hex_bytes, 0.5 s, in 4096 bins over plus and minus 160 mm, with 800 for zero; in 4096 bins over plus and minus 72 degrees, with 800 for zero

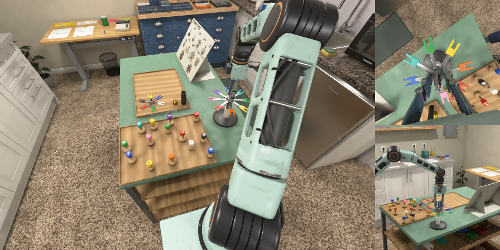R 217 537 641, 0 100 0, -7 0 -100, 33. Base. Head -15 50. Camera 702, 0 77 64, 100 0 0

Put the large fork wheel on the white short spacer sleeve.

80580A89F800800800CE3800800800800800
